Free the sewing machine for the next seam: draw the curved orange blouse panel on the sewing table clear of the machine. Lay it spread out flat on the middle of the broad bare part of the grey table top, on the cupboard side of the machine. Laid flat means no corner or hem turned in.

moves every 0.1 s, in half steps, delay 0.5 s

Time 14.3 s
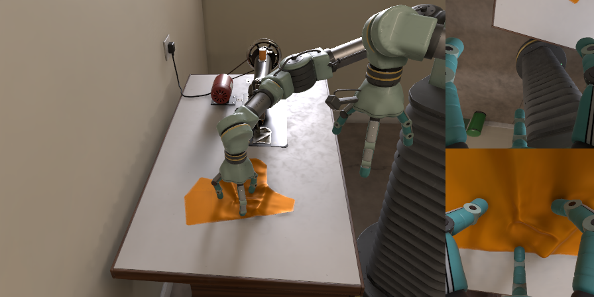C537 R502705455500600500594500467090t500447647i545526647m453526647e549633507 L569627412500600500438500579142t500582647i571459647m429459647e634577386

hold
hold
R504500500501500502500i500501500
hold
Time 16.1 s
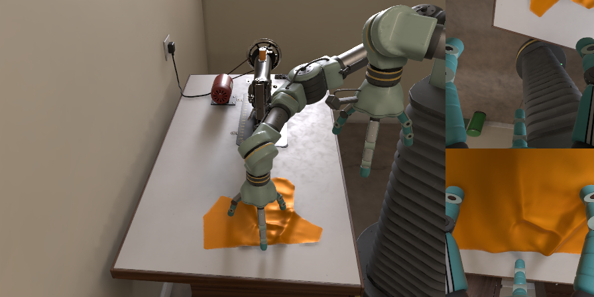C537 R513702434500600500590500456142t500418647i572542646m427542646e551631494 L569628412500600500438500579142t500582647i571459647m429459647e634577386

R519422535
R514454522
R508476510
hold
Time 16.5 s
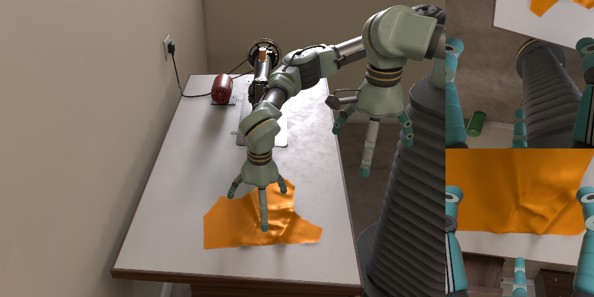C537 R515684438499600500590501457142t500417647i571541646m429541646e547621502 L569627411500600500438500579142t500582647i571459647m429459647e634577386

hold
hold
hold
hold
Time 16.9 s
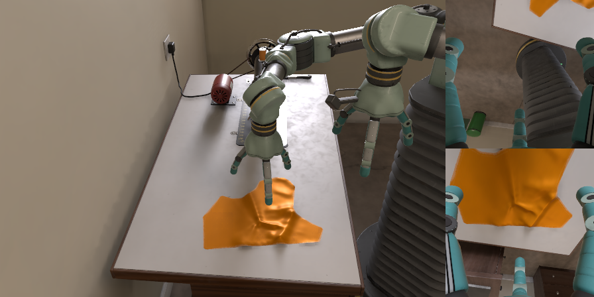C537 R517672443499600500590501457142t500417647i571541646m429541646e546616508 L569627412500600500438500579142t500582647i571459647m429459647e634577386

hold
hold
hold
hold
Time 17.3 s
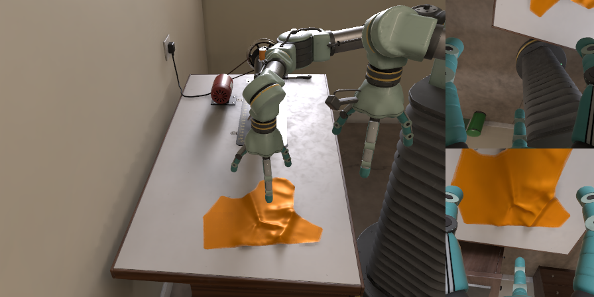C537 R518672443500600500590500456142t500417647i571541646m429541646e546615508 L569628411500600500438500579142t500582647i571459647m429459647e634577386

hold
hold
hold
hold
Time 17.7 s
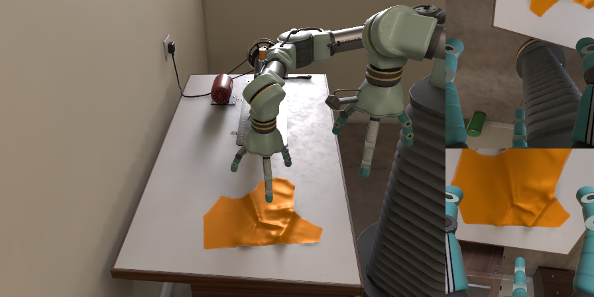C537 R518672443500600500590500456142t500417647i571541646m429541646e546615508 L569628412500600500438500579142t500582647i571459647m429459647e634577386

hold
hold
hold
hold
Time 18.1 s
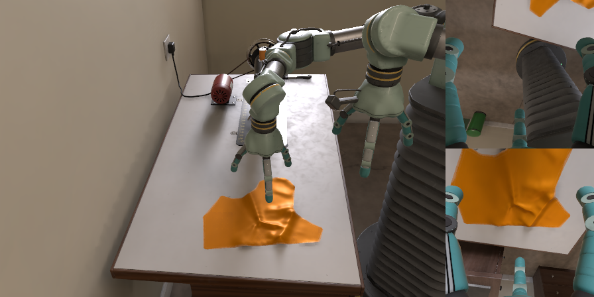C537 R518672443500600500590500456142t500417647i571541646m429541646e546615508 L569628412500600500438500579142t500582647i571459647m429459647e634577386

done
